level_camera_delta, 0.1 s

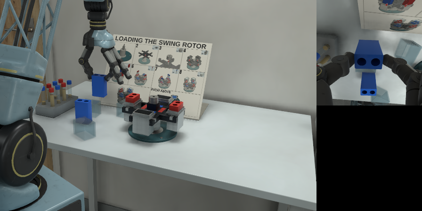R -213 376 1294, 0 100 0, 96 0 -28, 46, tips 0 -37 175, 30 107 171, 0 32 178, -30 98 175. Base. Camera 514, 1 36 93, 100 -3 0

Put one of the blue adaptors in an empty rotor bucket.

R515465491500500500486t500508498i500501499m500489497r500500499
